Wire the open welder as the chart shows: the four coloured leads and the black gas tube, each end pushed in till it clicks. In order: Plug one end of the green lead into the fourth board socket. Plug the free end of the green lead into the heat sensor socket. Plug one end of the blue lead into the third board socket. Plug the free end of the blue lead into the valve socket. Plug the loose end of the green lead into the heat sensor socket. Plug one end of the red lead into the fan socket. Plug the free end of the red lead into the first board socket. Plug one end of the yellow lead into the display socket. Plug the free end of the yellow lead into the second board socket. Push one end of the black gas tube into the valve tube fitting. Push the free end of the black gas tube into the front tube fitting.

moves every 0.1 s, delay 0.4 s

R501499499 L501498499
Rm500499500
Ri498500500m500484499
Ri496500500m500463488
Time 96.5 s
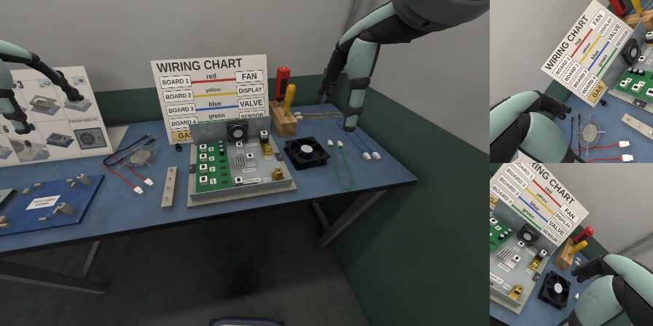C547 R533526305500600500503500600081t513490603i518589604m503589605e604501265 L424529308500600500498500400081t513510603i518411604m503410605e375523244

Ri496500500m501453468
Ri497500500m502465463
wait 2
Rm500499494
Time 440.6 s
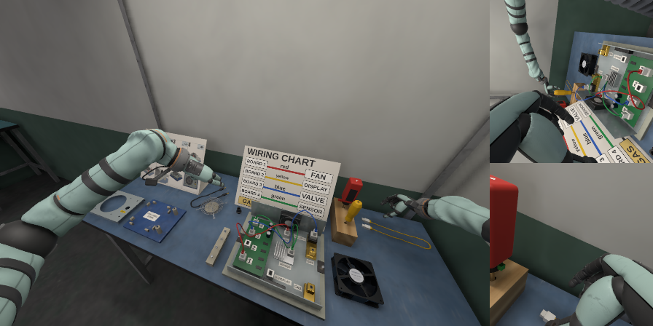C535 R638630355463591520544498590033t513508605i512571606m505537562e630565258 L476582345520583552407500537033t513492604i513429605m505463562e396572289

R499510499
hold
hold
hold
R500497499499500500500
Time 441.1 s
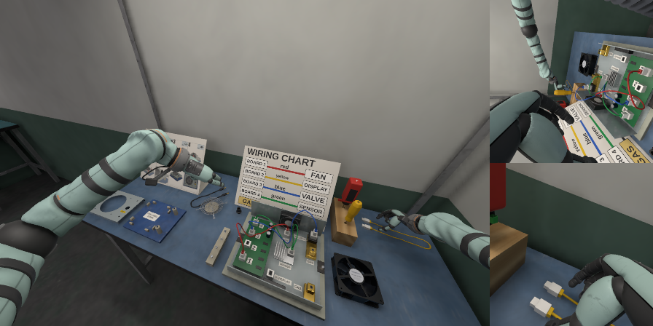C535 R640646353462590519545500589033t513508605i512571606m505537562e626576260 L476582345520583552407500537033t513492604i513429605m505463562e396572289

R499498499t500503500i500499500
R497501501
R495504503t500508499i500493499m500500499e495502508
R494507505500501500500t500505500i500497500m500499500
R493509505t500504500i500495500
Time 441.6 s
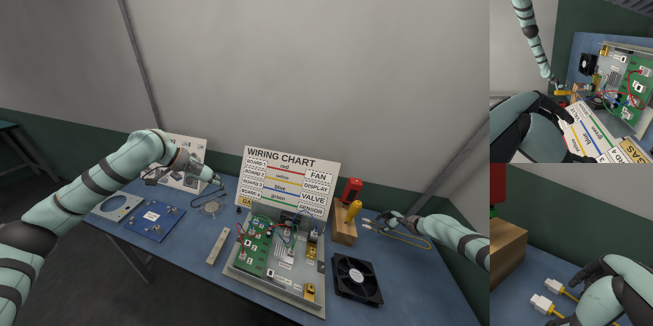C535 R640646353462591519545500589033t513508605i512571606m505537562e626576260 L476582345520583552407500537033t513492604i513429605m505463562e396572289

R493509504t500503500i500495500m500500501
R494509503500500499500t500503500
R495508502t500504500i500495500
R497507501t500502500
R498505500t500508499i501491499m500500498
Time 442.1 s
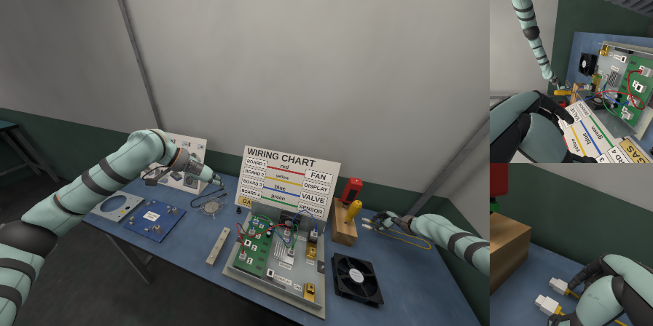C535 R637650356462590519546501589023t513515604i513565606m505536562e623579264 L476582345520583552407500537033t513492604i513429605m505463562e396572289

R498503499t500501500i500498500m501500500
R498501499i500501500m500500501
Rm500500501
hold
Rt500504500i500496500
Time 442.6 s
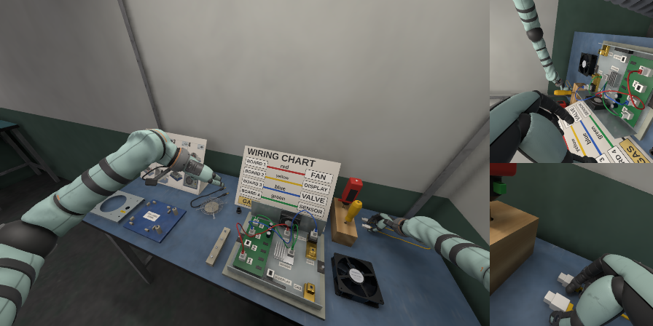C535 R636655357463591519546501589013t513521604i513557605m505536562e620583266 L476582345520583552407500537033t513492604i513429605m505463562e396572289

hold
Rt500505500i500495500
R499498499t500504500i500495500
R499497499t499504500i500495500
Rt499504500i500494500
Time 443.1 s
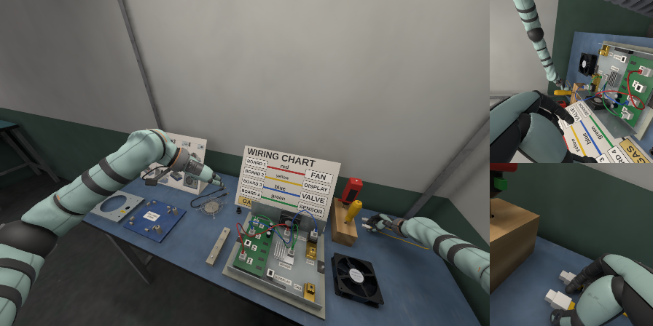C535 R635656357463591519546500589013t513521604i513557605m505536563e620583266 L476582345520583552407500537033t513492604i513429605m505463562e396572289

Rt499500500i500497500
Rt501506498i501492497m500500499
Rt502514495i503486494m500500497
R499497499t502519493i503482492
Ri503484493m500500497
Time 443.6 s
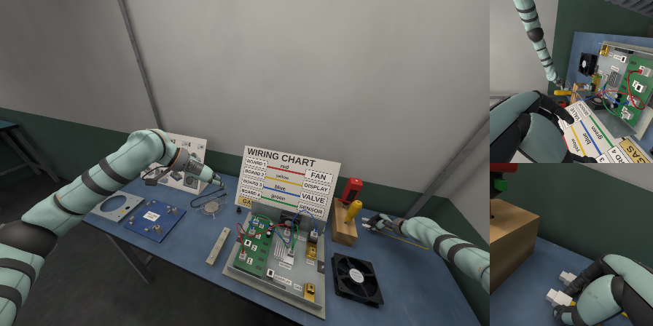C535 R635655357463591519546500589006t512526605i513552606m505536563e620582266 L476582345520583552407500537033t513492604i513429605m505463562e396572289

R499497499t502519493i503483493m500500497
R499496499
R499495498m500500497
R499491498
R499485499
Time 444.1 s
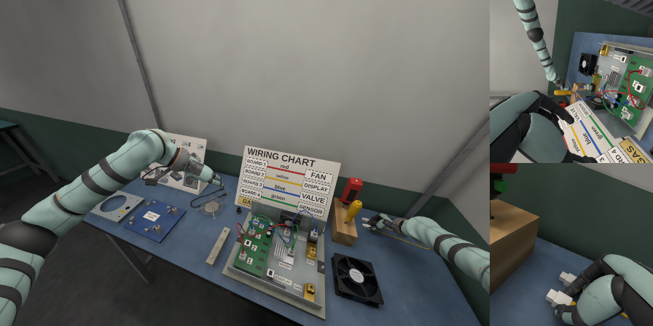C535 R635655357463591519546500589004t513527604i513550605m505537559e620582266 L476582345520583552407500537033t513492604i513429605m505463562e396572289

R499476500m500500498
R499466500
R499457499
R500450498m500501498
R501445498
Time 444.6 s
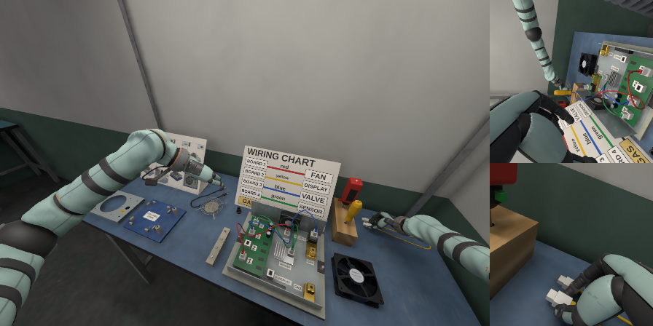C535 R635651357463591519546500589004t513527604i513550605m505537556e623577265 L476582345520583552407500537033t513492604i513429605m505463562e396572289

R502444498e507464492
R502444498
R503443498
R503444497
R501445496500498501500
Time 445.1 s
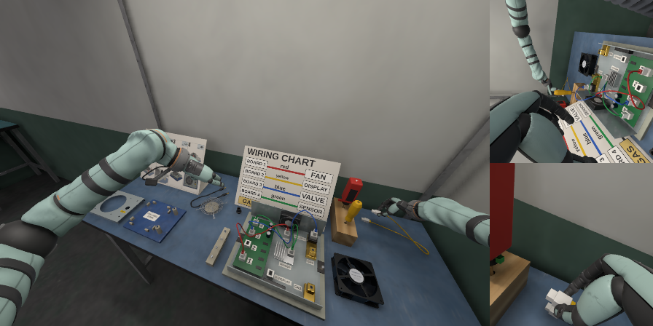C535 R636626357463591519546500589004t513527604i513550605m505538553e630557260 L476582345520583552407500537033t513492604i513429605m505463562e396572289

R498446494500497501500
R496446493500497500500
R494446491500497500500
R494446489500496501500
R495446489499496501500
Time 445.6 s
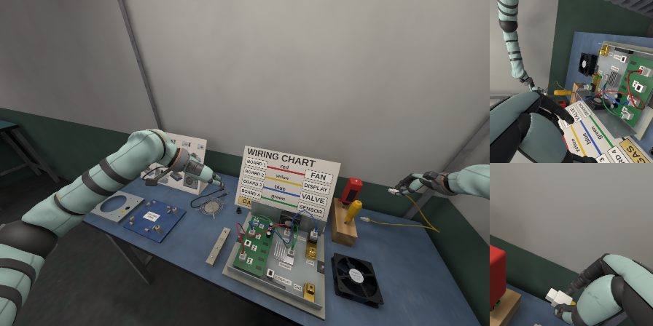C535 R638596356462591519545500589004t513527604i513550605m505538553e632544254 L476583345520583552407500537033t513492604i513429605m505463562e396572289

R495446489499496501500
R495447490500495501500
R495448491500495500500
R493449491500494501500
R492451489500493501500
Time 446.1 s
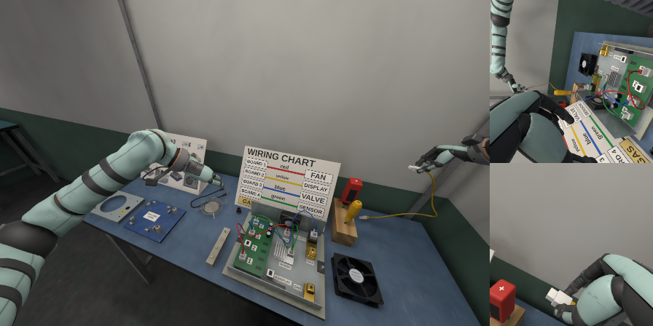C535 R635567351460590516539501592004t513527604i513550605m505538553e632535250 L476582345520583552407500537033t513492604i513429605m505463562e396572289

R490454487500492501500e493487508
R487458486500491501500
R485461483500490501500
R482464480500489501500
R479468478500489501500
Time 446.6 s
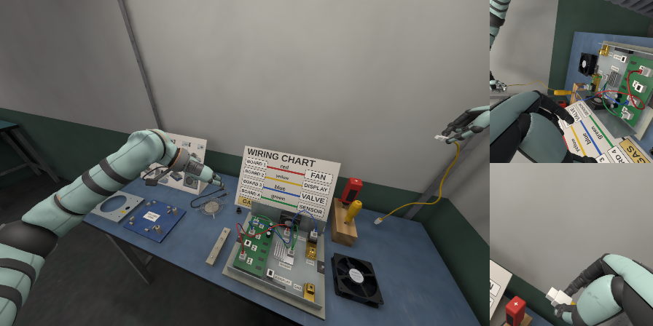C535 R632540346458590511528501596004t513527604i513550605m505538553e629529253 L476583345520583552407500537033t513492604i513429605m505463562e396572289

R476471479500489501500
R471474482500490501500
R467478484500491501500
R463483486500492502500
R460487487500493502500t504518493i503484493
